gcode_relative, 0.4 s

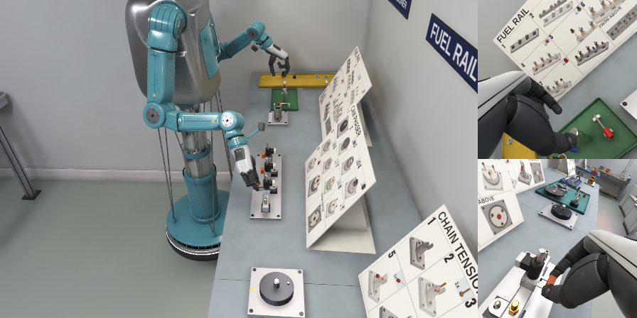R 343 -533 936, 36 -3 -93, -1 -100 3, 5, tips 16 32 124, 16 59 126, 7 45 63. L 400 169 1024, 1 0 -100, -100 1 -1, 22, tips 15 -21 124, 16 -72 125, 7 -44 74. Base. Camera 431 -1445 1704, -12 80 -58, 99 11 -6

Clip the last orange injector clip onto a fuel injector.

T1 G91 G1 X8.8 Y0.8 Z0.0 A0.0 B0.0 C0.0 S0.0
T1 M100 (index) 0.1 -1.0 0.2
T2 G91 G1 X0.0 Y0.0 Z0.0 A0.0 B0.0 C0.0 S21.8
